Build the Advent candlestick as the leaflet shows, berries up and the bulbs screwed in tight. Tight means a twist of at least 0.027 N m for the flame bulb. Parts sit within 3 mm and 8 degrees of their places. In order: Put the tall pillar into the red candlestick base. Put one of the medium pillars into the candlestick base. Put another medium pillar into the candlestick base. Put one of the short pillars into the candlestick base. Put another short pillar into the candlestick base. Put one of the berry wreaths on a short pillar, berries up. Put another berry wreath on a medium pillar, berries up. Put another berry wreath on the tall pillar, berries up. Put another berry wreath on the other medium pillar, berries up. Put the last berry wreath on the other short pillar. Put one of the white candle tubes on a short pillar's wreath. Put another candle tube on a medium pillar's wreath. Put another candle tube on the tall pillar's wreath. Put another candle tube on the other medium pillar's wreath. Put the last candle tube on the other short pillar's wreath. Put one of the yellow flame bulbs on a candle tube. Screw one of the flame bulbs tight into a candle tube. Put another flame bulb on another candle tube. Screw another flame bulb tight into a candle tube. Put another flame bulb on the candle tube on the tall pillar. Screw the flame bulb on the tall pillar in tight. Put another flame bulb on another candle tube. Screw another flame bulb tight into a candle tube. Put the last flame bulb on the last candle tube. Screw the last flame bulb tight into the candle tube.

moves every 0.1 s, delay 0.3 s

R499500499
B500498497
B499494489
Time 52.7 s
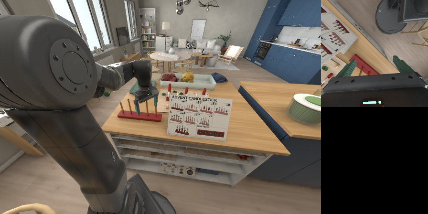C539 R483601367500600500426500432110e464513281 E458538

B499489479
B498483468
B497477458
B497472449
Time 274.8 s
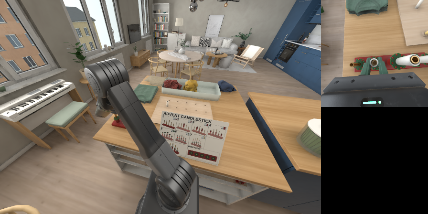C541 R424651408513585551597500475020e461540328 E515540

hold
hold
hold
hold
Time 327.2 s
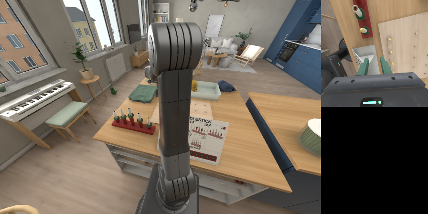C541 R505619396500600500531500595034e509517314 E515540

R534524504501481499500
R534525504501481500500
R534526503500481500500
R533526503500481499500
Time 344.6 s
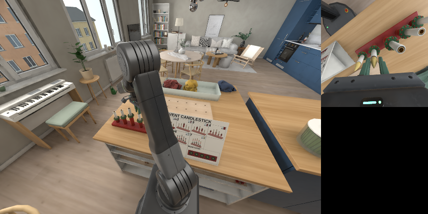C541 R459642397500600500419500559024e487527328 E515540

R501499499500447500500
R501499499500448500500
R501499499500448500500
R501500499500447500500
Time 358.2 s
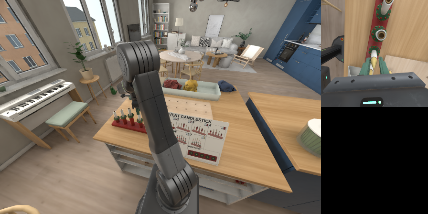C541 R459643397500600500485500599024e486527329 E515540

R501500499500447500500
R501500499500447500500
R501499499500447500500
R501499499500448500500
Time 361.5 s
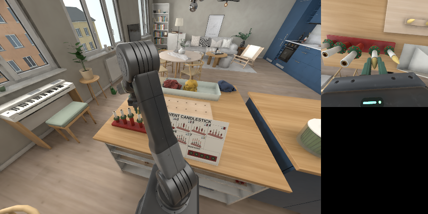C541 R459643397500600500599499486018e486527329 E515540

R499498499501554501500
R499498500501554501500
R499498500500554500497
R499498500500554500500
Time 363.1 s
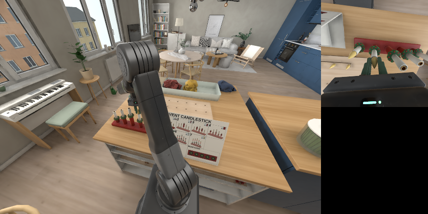C541 R459643397500600500403500526018e486528329 E515540

R500499499501553501500
R499499499500554501500
R499499499500554500500
R500499500501553500500
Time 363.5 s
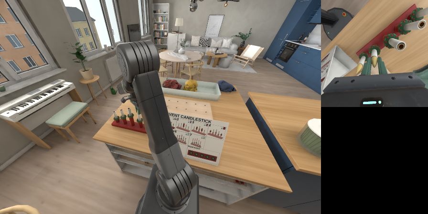C541 R460643397500600500441500581018e486527329 E515540

R501499500501553500500
R501500500500553500500
R500500500500550500516
R500500500501532500500
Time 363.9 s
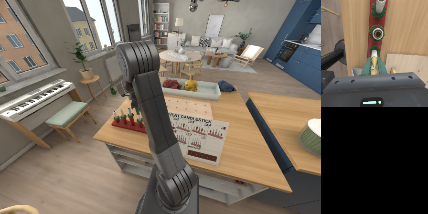C541 R459643397500600500516500599018e486527329 E515540

R501499500501512500500
hold
hold
R501499499500500500500
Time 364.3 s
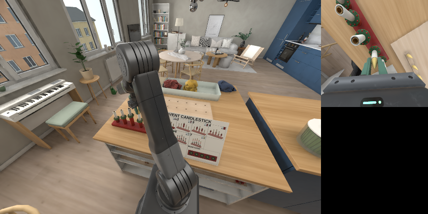C541 R459643397500600500568500574028e486527329 E515540

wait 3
R501493498
R501485498
R502473499
R507465500500498500500
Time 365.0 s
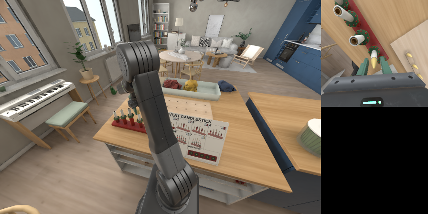C541 R459643397501600500568500573034e486527329 E515540

R520466502500493501500
R534475504500488500500
R544491506500484500500
R548505507500482500500
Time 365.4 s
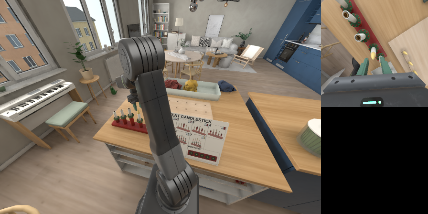C541 R461631397500600500566500575034e490524324 E515540

R549513507500482500500
R548515507500482500500
R548516506500482499500
R549516506500482499500
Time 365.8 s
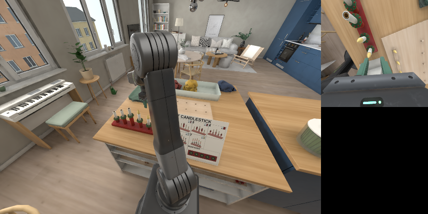C541 R480628400500600500546500589034e497522323 E515540

R550516506500481500500
R550517506500481500500
R548521505501482499500
R547525505501483499500
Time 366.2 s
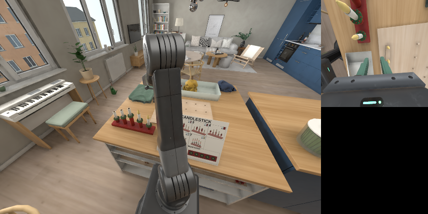C541 R500636404500600500521500598034e504523328 E515540

R546527505500483500500
R546527505500484500500
R546527505500484499500
R544527504501484499500
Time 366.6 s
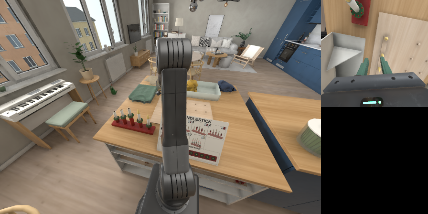C541 R521646407500600500494500600034e511526336 E515540

R541526504501484500500
R538523504500486500500
R533520504500488499500
R528518504500490499500
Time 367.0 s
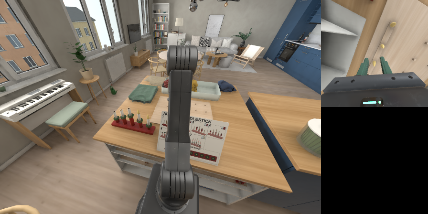C541 R540658409500600500470500596034e519533346 E515540

R521516502500492500500
R514515501501494500500
R507512500
R502509499
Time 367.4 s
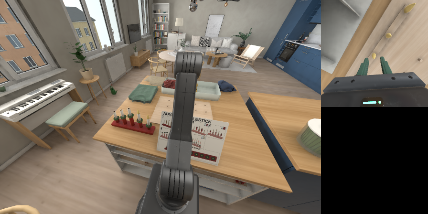C541 R554667412500600499454500589034e527539354 E515540

R500505499
hold
hold
hold
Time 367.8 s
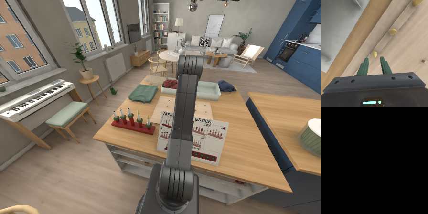C541 R556672412500600500451500587034e530543357 E515540

hold
R499499500
hold
R499500499
R499500499
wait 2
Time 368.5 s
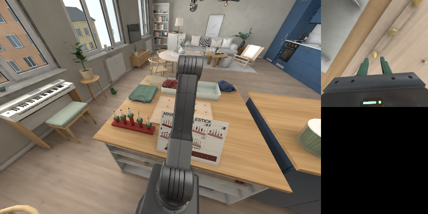C541 R556672412500600500451500587034e530543357 E515540

R499506499
R499513499
R499522499
R500525500
R500521499
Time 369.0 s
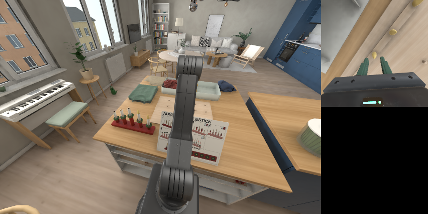C541 R556673412500600500451500587034e530544358 E515540

R500513499
R500505498
R500501499
hold
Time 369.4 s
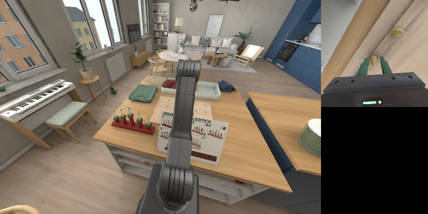C541 R556683412500600500451500587034e531550363 E515540

R500500499500500500475
hold
hold
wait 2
R500500500
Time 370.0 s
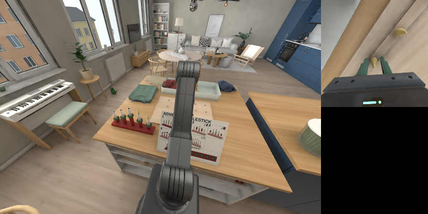C541 R556684412500600500451500587034e531551364 E515540

hold
hold
R499495500
R499490500
R499482500
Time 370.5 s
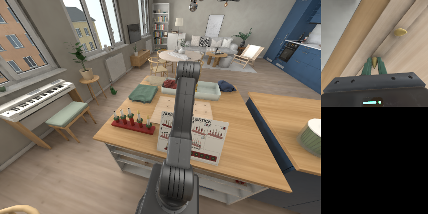C541 R556684412500600500451500587017e531551364 E515540

R499477501
R499479500
R500485498
R500492498
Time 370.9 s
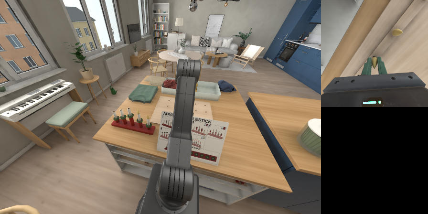C541 R555679412500600500451500587017e530548362 E515540

hold
R500499499
hold
R500498499500499500500
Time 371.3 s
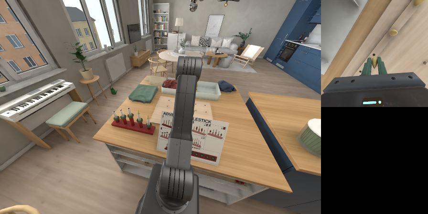C541 R555674412500600500451500587017e530544359 E515540

R497496499500498500500
R493492499500497500500
R486486498500494500500
R480480498500491500500
R473472498500488500500
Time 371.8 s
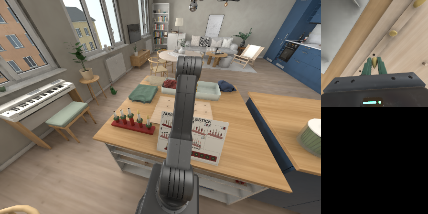C541 R555673412500600500449500586017e530544358 E515540

R469466497500485500500
R464463496500483500500
R461465495500482500500
R459471495499482500500
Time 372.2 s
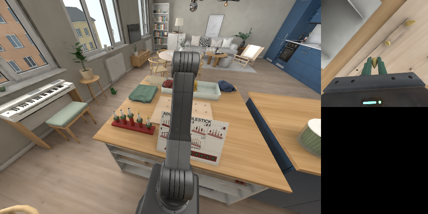C541 R545663412500600500437500578017e524539353 E515540

R459477495499482501500
R460481495500482501500
R460483495500482500500
R460483494500482500500
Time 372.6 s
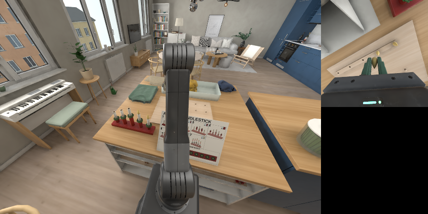C541 R529650410501600500419501558017e516530343 E515540

R461483494500481501500
R461484495500481501500
R460484496500482500500
R460484496500482500500
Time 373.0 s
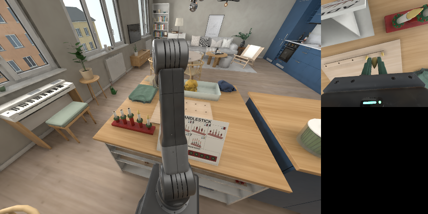C541 R511642408500600500406500534017e508527336 E515540

R461484496500482501500
R461484496500482501500
R460483496500482500500
R459483496500481500500
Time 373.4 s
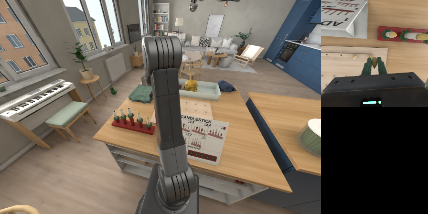C541 R494636406500600500400500506017e502525331 E515540

R460484495500481501500
R462485495500482501500
R462486496500482500500
R462489496500482500500
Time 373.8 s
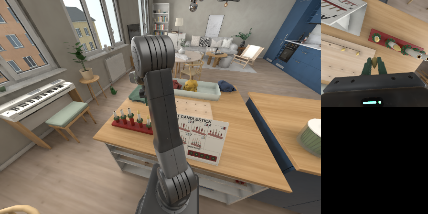C541 R477629405500600500402500479017e497524327 E515540

R462491496500482501500
R464494497500483501500
R467497497500484500500
R472499497500487500500
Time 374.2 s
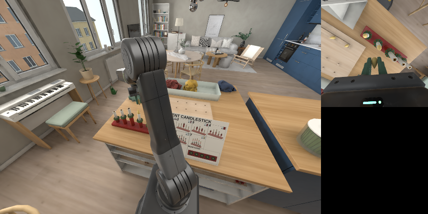C541 R460624403500600500412500453017e491524325 E515540

R477499497500489500500
R482499497500491501500
R487501497500494501500
R494504498500497501500
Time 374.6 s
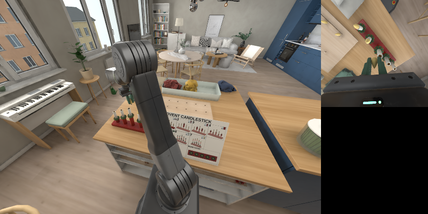C541 R446623402500600500424500435017e485527326 E515540

R499506499
R501504499
R501501499
hold
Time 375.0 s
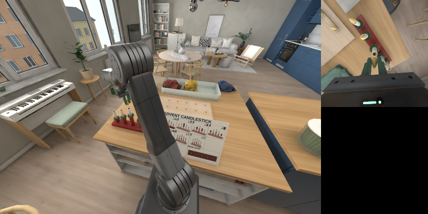C541 R441624401500600500430499429017e482528327 E515540

hold
hold
hold
R502499499
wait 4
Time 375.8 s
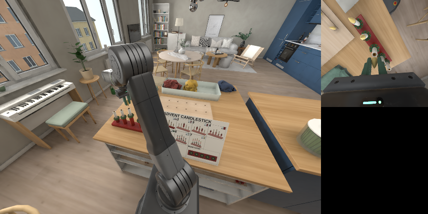C541 R441625401500600500430499429017e481528327 E515540

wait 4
R502509498
R502517497
R501516497
R500510498
R501507498
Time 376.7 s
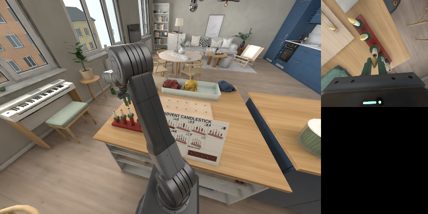C541 R442629401500600500429499429017e481529328 E515540

R501505499
R501502499
hold
R501501498500500500500
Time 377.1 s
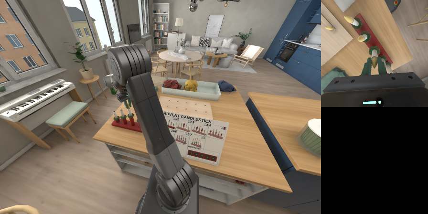C541 R442632401500600500429500429017e480530328 E515540

hold
R501501498500503500500
R501501498500521500500
R501502498500540500500
R502502498500549500500
R502501498499550500500
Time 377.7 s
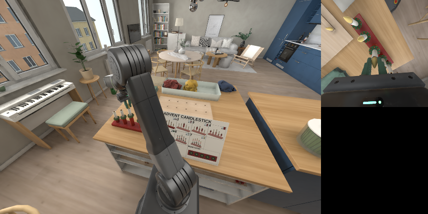C541 R442632401500600500426500433017e480530328 E515540

R502502499499551500500
R502502499500551500500
R502502498500551500500
R502502498499551500500
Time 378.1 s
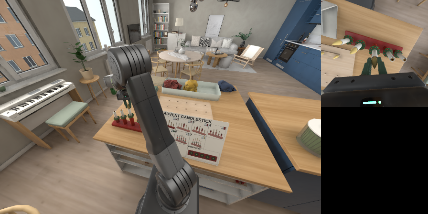C541 R442632401500600500400500497017e480530328 E515540

R503502498499551500500
R503502498499551500500
R503502498499551500500
R504502498499551499500
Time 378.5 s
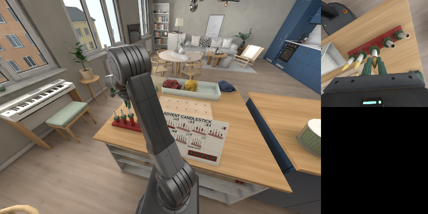C541 R441632401500600500425499566017e480530328 E515540

R504502498499552499500
R504502497499552499500
R504502497499551499500
R504502497499547499514
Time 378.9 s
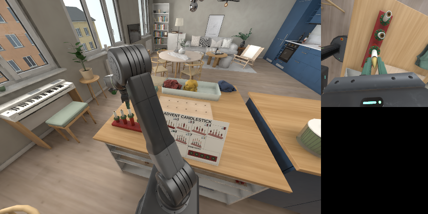C541 R441632401499600500490499600017e480530328 E515540

R504502497499531499507
R503502497499513499500
hold
hold
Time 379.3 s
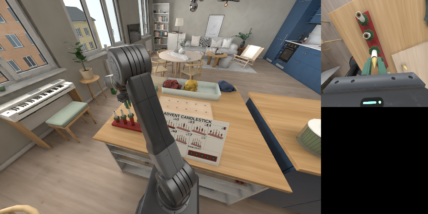C541 R441632401499600501557500582017e480530328 E515540

hold
hold
hold
hold
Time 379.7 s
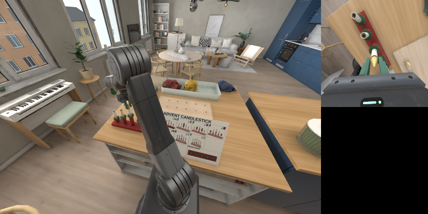C541 R441633401500600500561500579024e480530329 E515540

R501499499
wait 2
R501499499500477500500
R501499499500454500500
R501499499500445500500
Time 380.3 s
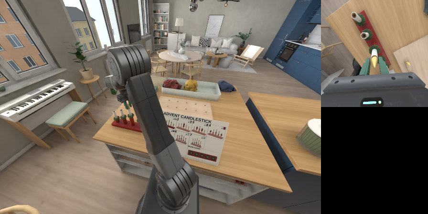C541 R441633401500600500561500579024e480530329 E515540

R501499499500445501500
R501499499500444501500
R502499499500444500500
R501499499500444500500
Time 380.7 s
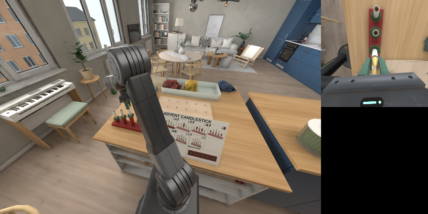C541 R442633401500600500502500600024e480530329 E515540

R501499499500445500500
R501500499500445500500
R501500499500444500500
R500499499500444500500
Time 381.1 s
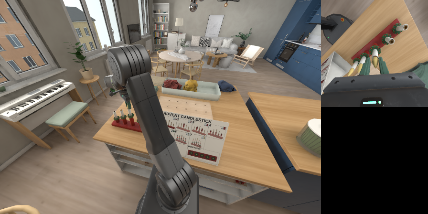C541 R442633401500600500427500569024e480530329 E515540

R500499499500445500500
R501499498500445500500
R501499499500444500500
R501499499500444500500
